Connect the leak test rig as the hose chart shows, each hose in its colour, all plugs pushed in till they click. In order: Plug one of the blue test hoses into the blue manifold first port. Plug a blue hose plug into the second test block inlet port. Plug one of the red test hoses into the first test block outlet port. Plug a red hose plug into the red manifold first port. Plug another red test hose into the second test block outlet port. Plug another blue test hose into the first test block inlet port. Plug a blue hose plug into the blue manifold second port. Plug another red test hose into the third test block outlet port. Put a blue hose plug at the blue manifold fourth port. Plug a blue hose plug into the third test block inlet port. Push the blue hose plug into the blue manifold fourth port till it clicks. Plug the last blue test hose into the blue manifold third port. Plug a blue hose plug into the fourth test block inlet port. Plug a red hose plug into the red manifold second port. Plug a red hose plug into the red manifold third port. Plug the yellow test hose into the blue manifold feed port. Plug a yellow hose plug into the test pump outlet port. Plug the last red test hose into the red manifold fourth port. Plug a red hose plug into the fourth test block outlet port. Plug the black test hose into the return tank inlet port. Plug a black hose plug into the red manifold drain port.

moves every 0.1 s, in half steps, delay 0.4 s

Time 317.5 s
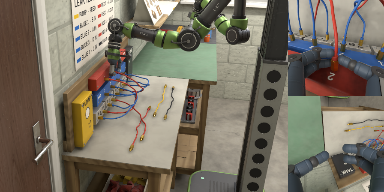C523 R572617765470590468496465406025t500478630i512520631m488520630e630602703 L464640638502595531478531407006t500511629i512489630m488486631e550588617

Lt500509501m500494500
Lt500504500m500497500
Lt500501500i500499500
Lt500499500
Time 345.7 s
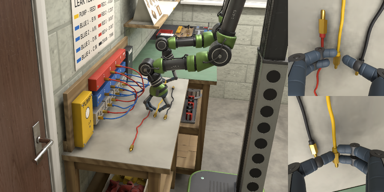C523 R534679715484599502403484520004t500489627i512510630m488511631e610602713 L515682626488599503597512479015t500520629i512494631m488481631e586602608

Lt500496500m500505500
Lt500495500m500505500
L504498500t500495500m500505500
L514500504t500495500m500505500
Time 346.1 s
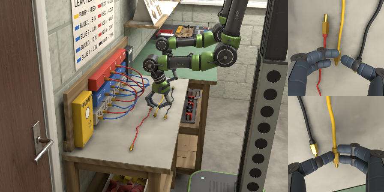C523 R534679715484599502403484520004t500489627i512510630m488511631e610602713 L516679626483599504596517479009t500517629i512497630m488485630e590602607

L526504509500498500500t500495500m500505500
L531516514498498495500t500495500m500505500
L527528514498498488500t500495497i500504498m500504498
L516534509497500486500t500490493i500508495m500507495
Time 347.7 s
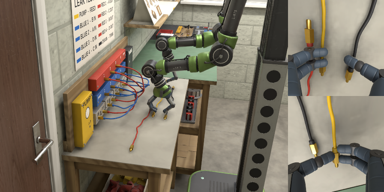C523 R534679715484599502403484520004t500489627i512510630m488511631e610602713 L521686628494600501598506480031t500525630i512476631m488477630e586602609

L505472498503500514500t500495498i500503499m500503499
L505456498505500519500t500491496i500506498m500506498
L504446500506500522500t500500501i500501500m500501500
L502454501505500518500t500500501i500501500m500501500
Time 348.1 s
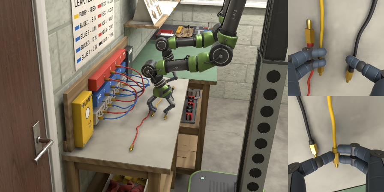C523 R534679715484599502403484520004t500489627i512510630m488511631e610602713 L521686628494600501598507480035t500526630i512475630m488475630e586602609

L502472501t500496499i500504499m500504499
Lt500501501i500500501m500499501
Lt500497499i500502500m500502500
Lt500501501i500499501m500499501
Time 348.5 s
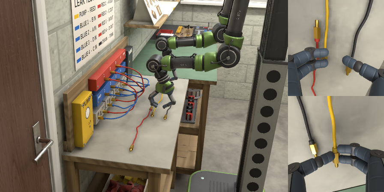C523 R534679715484599502403484520004t500489627i512510630m488511631e610602713 L521679628482598504596518480026t500521628i512478630m488478630e594603606

Lt500497499i500502499m500502499
R502504501501500498500 Lt500501502i500501501m500501501
R500524504499498487500 Lt500502501
R499542506498496480500 Lt500502501i500500501m500500501
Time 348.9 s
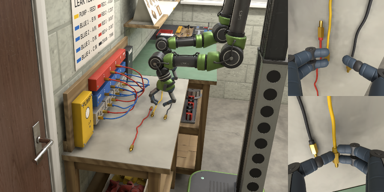C523 R534679715484599502403484520004t500489627i512510630m488511631e610602713 L521677628480598505596521480023t500520628i512480630m488479630e597603606

R499548506
R501542503500498491500
R504528500
R505518498t500506497i500494497m500492495
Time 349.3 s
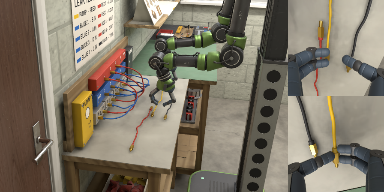C523 R534682715488599502403488520004t500489627i512510630m488511631e608602713 L521676628480598505596521480023t500520629i512480631m488480631e597603605

Rt500501499i500499499m500498499
Rt500499500i500501500m500501500
Rt500497501i500502501m500502501
Rt500496501i500504501m500504501
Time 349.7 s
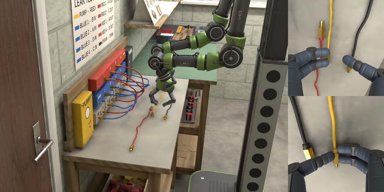C523 R534688716494600502402494519004t500489626i512510630m488511630e601600714 L521677628480598505596521480023t500521629i512480631m488480631e597603606

Rt500494502i500506501m500506501
Rt500493503i500506500m500505500
Rt500492503i500507500m500505500
Rt500491504
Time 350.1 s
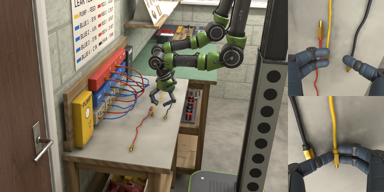C523 R534689715494600502402493519009t500487626i512513630m488514630e600600714 L521677628480598505596521480023t500521629i512480631m488480631e597603606

R503502497t500491504i500501500m500501500
R504504495t500491505m500499500
R505506493t500491505i500498500
R507506494t500500503i500495500m500495500
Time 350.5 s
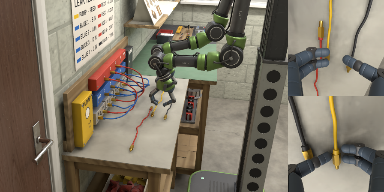C523 R534689715494600502402493519019t500483626i512519630m488519630e600600714 L521677628480598505596521480023t500521629i512480631m488480631e597603606

Rt500502502
Rt500502502i500495500m500495500
Rt500502502i500495500m500495500
Rt500502502i500495500m500495500
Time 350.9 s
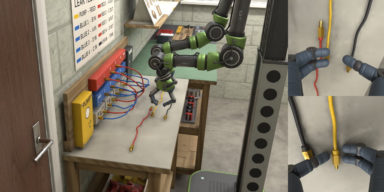C523 R534689715494600502402494519021t500480627i512519630m488519630e600600714 L521677628480598505596521480023t500521629i512480631m488480631e597603606

R501506498t500500502i500495500m500500501
Rt500498502i500499500m500499500
R503504499t500504498i500497497m500495497
R503500499t500509495i500493495m500491495
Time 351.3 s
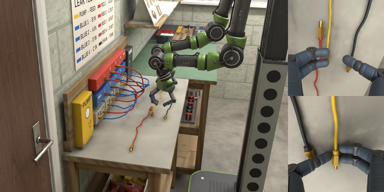C523 R535689715494600502402494519012t500485627i512513630m488514631e600600714 L521676628480598505596521480023t500521629i512480631m488480631e597603606

R502496501t500512493i500491494m500490494
R502488501t500511494i500491495m500490495
R502478501t500508496i500493496m500492496
R503470499500502504500t500505499i500493497m500493497
R502454501502502512500
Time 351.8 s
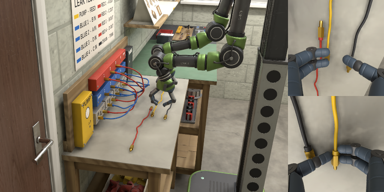C523 R535689715494600502402494519009t500486627i512511630m488512630e601600714 L521677628480598505596521480023t500521629i512480631m488480631e597603606

R504448500503502519500
R504460502t500506497i500492496m500492496
R504480500
hold
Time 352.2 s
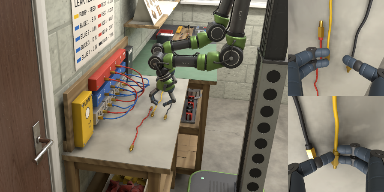C523 R534686715493600502402493519005t500489625i512511630m488511630e602601713 L521677628480598505596521481023t500521629i512480631m488480631e597603605

hold
R503494503499500506500
R507490509500502511500
R515482520503502514500
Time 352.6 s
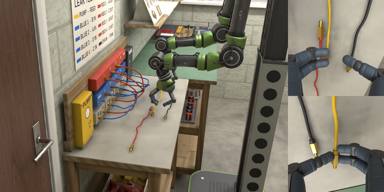C523 R535679715485599503403485520005t500489626i512510631m488510630e610602713 L521676628480598505596521480023t500521629i512480631m488480631e597603605

R521476531505502513500
R529474550508504512500
R536478568509506508500
R546484585511508505500
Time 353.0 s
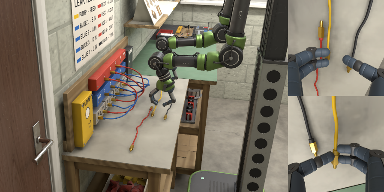C523 R534679715483598503404482520005t500489626i512510631m488510630e612602713 L521677628480598505596521480023t500521629i512480631m488480631e597603606

R550488596513510501500
R551492594512512498500t500508496i500491495m500491495
R546496584512512497500t500509495i500490494m500490494
R533498565t500510495
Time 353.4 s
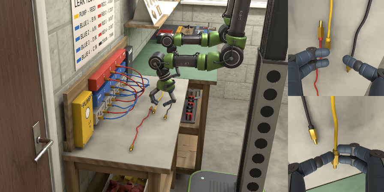C523 R539675723476597507406475521005t500489626i512510631m488510630e620603713 L521677628480598505596521480023t500521629i512480631m488480631e597603606

R522498545506506496500m500489494
R511498524
Ri500489494
hold
